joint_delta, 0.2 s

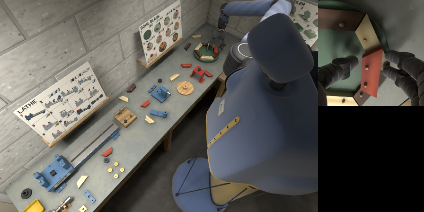R joints 91 125 -121 78 -62 4 -136, -21 -1025 919, -1 1 -100, -100 1 1, 43, tips 0 -33 176, 15 32 178, -15 32 177. Torso joints 907. Base. Camera 370 380 2106, 4 -53 -84, -100 -8 0

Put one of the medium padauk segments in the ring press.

R494505512507495500500503t500500500i500500500m500505501 T498 B500500500
